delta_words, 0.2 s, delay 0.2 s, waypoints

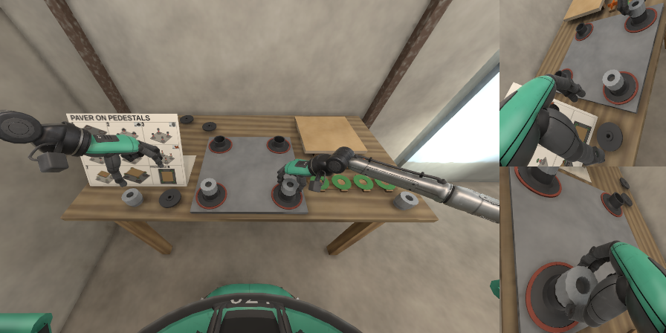R 150 515 360, 0 100 0, -78 0 62, 50, tips 16 14 124, 24 79 125, 6 78 125, -10 43 56, -22 42 51. L -298 354 293, 0 100 0, -70 0 -71, 84, tips 15 2 124, 23 -96 126, 6 -96 125, -10 -40 66, -21 -39 59. Base. Head 0 45. Camera 586, 0 75 66, 100 0 0

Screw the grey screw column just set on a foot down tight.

R left 1 down 3 near 2 cw 18 close 14t504535491i499482497m500483495r500499502l501500500 L right 0 open 1t500500500i500500500m500500500r500500500l500500500 B500500500
